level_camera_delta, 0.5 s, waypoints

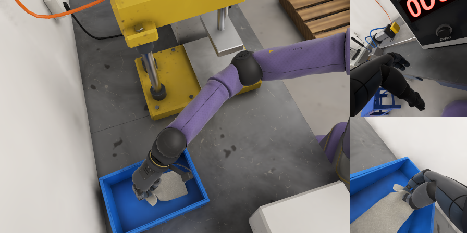R -159 800 183, -4 100 -2, -84 -5 -53, 0, tips 18 36 104, 26 51 106, 7 51 106. L 461 803 51, 3 100 7, 48 -8 88, 83, tips 17 11 104, 26 -92 107, 7 -92 107. Camera 868, -10 89 45, 99 11 0

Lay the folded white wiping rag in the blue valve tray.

R482535494502500497500t504531481i500476486m500486494 L500500500
